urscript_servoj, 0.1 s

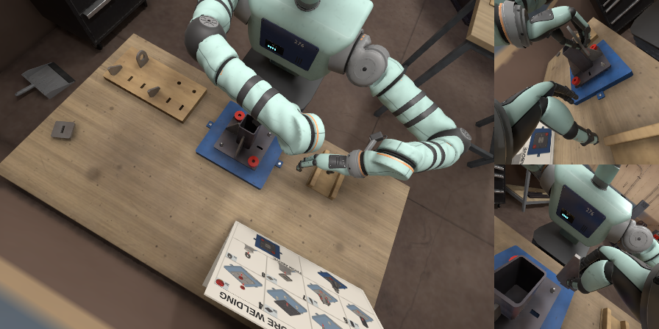R joints 123 11 -78 61 -92 141 32, 382 98 147, -3 -22 -98, -100 0 3, 0, tips 12 32 104, 17 45 105, 3 46 105. L joints 44 85 -6 121 138 -89 4, 436 252 117, 0 0 -100, -34 94 0, 70, tips 13 2 105, 18 -81 106, 3 -81 105. Torso joints 142. Base. Camera 717 111 690, -32 -5 -95, -49 87 12
servoj([2.1544, 0.1938, -1.3593, 1.0691, -1.6046, 2.4634, 0.5656]) # right
rq_move(254) # right
set_thumb([0.012, 0.032, 0.104]) # right
set_index([0.017, 0.045, 0.105]) # right
set_middle([0.003, 0.046, 0.105]) # right
servoj([0.7671, 1.4819, -0.1072, 2.1203, 2.4114, -1.5546, 0.0680]) # left
rq_move(33) # left
set_thumb([0.013, 0.002, 0.105]) # left
set_index([0.018, -0.081, 0.106]) # left
set_middle([0.003, -0.081, 0.105]) # left
set_torso([0.142])
set_base([0.000, 0.000, 0.0000])

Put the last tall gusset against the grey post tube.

servoj([2.1636, 0.1280, -1.4423, 0.9125, -1.6303, 2.4963, 0.4237]) # right
rq_move(255) # right
set_thumb([0.015, 0.056, 0.093]) # right
set_index([0.016, 0.030, 0.098]) # right
set_middle([0.004, 0.039, 0.101]) # right
servoj([0.7666, 1.4817, -0.1063, 2.1208, 2.4116, -1.5540, 0.0679]) # left
